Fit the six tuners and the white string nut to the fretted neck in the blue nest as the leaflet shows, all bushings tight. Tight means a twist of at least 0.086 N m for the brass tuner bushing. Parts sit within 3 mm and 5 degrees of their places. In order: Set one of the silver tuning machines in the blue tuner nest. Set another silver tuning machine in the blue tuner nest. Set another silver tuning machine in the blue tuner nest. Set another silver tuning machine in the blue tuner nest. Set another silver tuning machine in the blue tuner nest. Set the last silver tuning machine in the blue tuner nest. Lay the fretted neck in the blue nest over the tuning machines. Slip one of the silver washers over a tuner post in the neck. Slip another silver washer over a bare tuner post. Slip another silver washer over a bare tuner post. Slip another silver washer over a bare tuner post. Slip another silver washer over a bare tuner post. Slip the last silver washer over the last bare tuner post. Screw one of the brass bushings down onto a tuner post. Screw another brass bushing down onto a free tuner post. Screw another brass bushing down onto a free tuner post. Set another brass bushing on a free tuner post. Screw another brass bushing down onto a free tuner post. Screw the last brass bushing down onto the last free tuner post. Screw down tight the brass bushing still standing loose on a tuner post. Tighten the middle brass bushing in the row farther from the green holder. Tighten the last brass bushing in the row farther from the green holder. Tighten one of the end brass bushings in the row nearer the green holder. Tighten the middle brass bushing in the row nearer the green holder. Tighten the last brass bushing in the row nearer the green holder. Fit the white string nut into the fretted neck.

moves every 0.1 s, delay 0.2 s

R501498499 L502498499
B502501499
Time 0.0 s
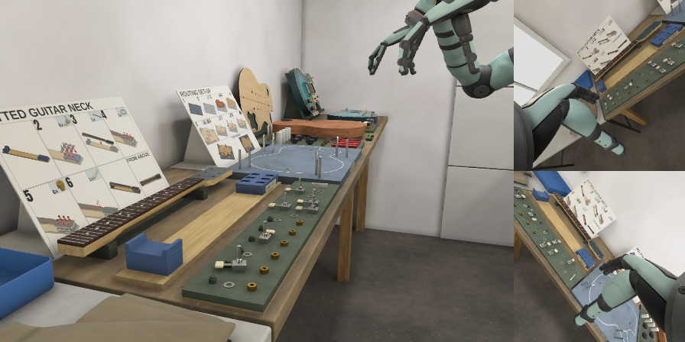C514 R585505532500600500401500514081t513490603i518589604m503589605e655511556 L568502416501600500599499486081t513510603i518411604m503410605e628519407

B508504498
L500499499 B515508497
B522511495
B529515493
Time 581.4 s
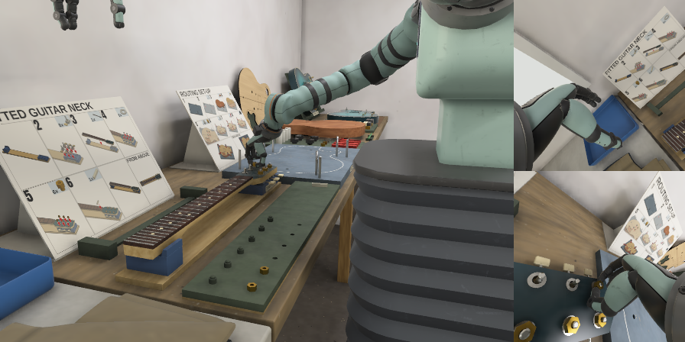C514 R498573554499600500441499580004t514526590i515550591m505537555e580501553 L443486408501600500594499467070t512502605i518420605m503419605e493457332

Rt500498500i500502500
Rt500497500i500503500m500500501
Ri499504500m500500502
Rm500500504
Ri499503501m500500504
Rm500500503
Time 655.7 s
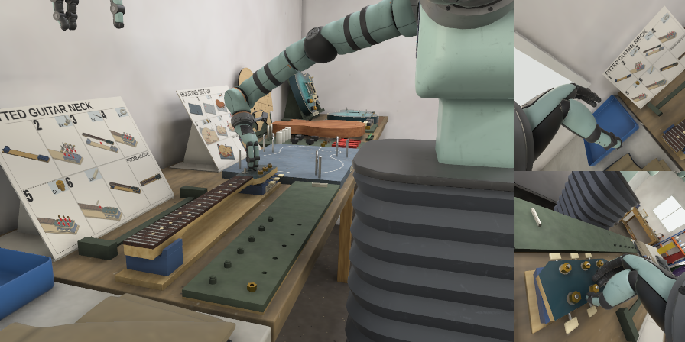C514 R495569544500600500542499409021t513523604i520556605m505556605e538492531 L443486408501600500594499467070t512502605i518420605m503419605e493456332

hold
Ri500499500m500499500
Rt500503500i500495500m500495500
hold
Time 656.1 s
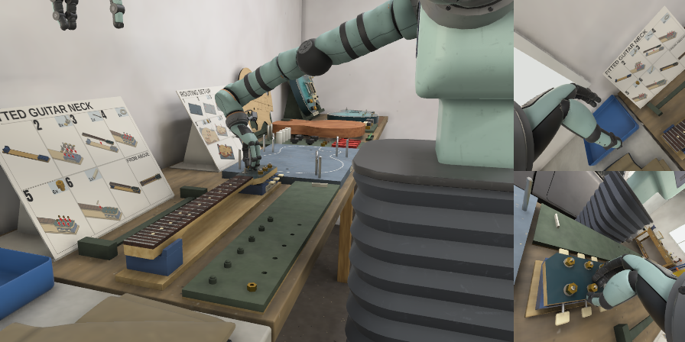C514 R495569543500600499549499413021t513523604i520556605m505556605e537495527 L443486408501600500594499467070t512502605i518420605m503419605e493456332

Rt500503500i500495500m500495500
Rt500503500i500495500m500495500
hold
R503498499t500503501
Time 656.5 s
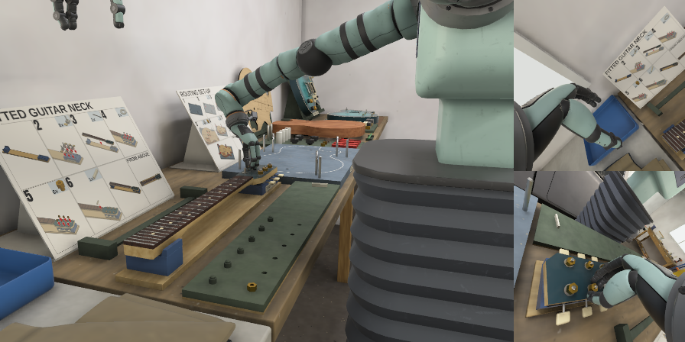C514 R495569543500600500549499413013t513526604i520551605m505551605e536495527 L443486408501600500594499467070t512502605i518420605m503419605e493456332

Rt500503501i499500500m500500499
Rt500502499i499498499m500498498
Rt500505498i499496499m500495498
Rt500508497i499494498m500494498
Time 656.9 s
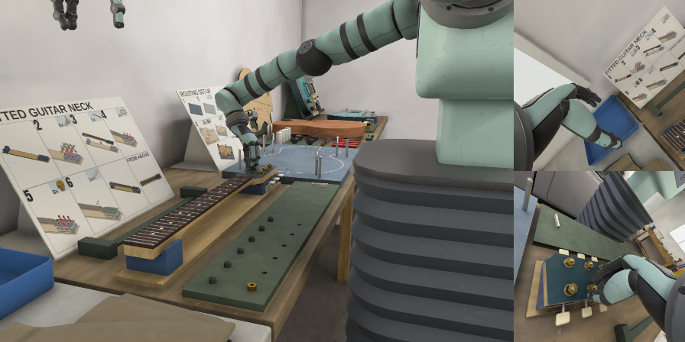C514 R495569543500600500549499413009t513528605i520550606m505549605e537495527 L443486408501600500594499467070t512502605i518420605m503419605e493456332

Rt500505498i499496499m500496499
hold
hold
R503498500500512500500i500497499
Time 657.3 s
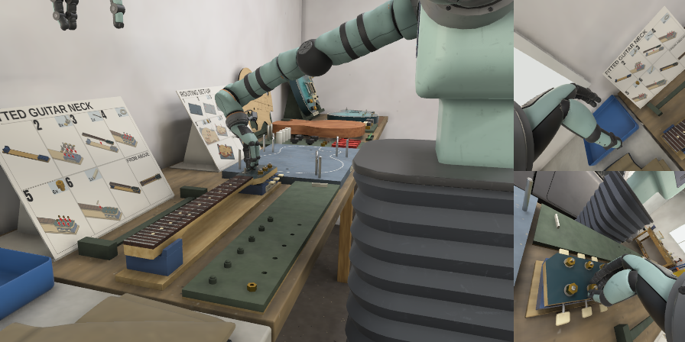C514 R495569543500600500549499413008t513528604i520548605m505548605e537495527 L443486408501600500594499467070t512502605i518420605m503419605e493456332

R502499500500525500500
R502498499500537500500t500504499i500497499m500496498
R503498499500546501500t501505499e533470540
R502497499500550501500t501505499m500497499e536473535
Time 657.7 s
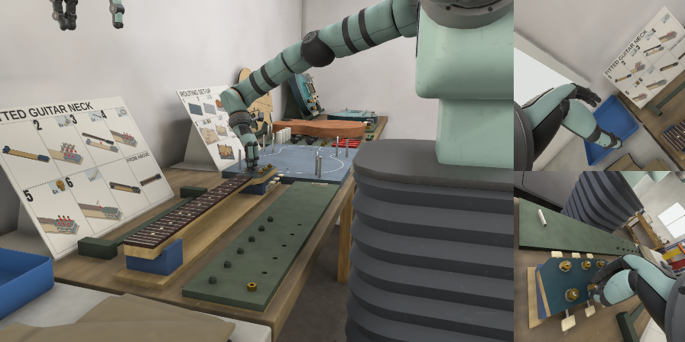C514 R495569543501600500516500401003t513531603i520546605m505546605e543486539 L443486408501600500594499467070t512502605i518420605m503419605e493456332

R502497499499551501500i499497499m500497499e537479529
R502497499499551501500t501505499
R501497499499551501500
R501497499499551501500m499496499
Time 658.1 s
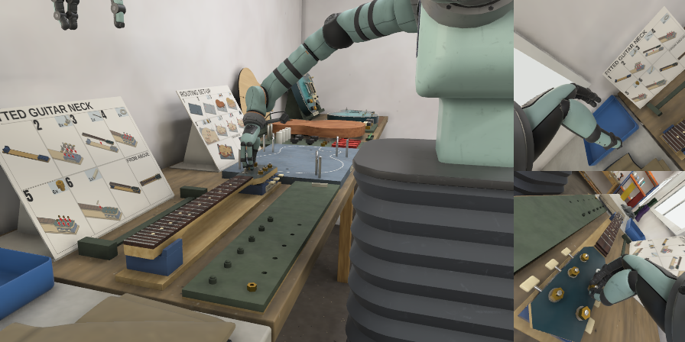C514 R495569543500600500436500424001t513532603i520545604m506545604e559475552 L443486409501600500594499467070t512502605i518420605m503419605e493456332

R501497498499551501500t501505498i499497499
R501497498499551500500t501506498
R501498498499550500500t501505499
R501498499500550500500i500498500
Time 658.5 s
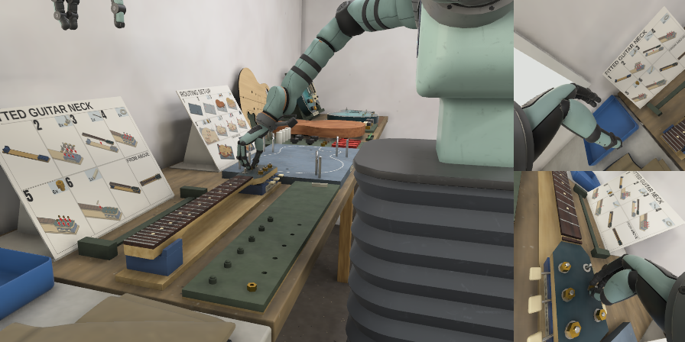C514 R495569543500600499402500481000t512532603i519544604m505544605e563467554 L443486409501600500594499467070t512502605i518420605m503419605e493456332

R501498499501551500500t502505499e488502494
R501498499501551500500t502503499i500499500m500498499e486509493
R502498499500550499500t502502499i500501500m500499499
R501498499500550499500t501501499e479514488
